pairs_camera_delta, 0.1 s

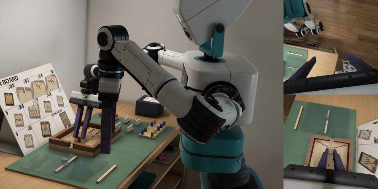R -244 160 1845, -20 97 -9, -93 -16 33, 20. L -87 112 1211, -7 96 27, -2 27 -96, 128. Base. Camera 733, 7 -96 -27

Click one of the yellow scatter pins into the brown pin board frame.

R: position x=+16 y=-26 z=-1 | L: position x=+0 y=+0 z=+0 | base forward=+0 left=+0 turn_left=+0.0
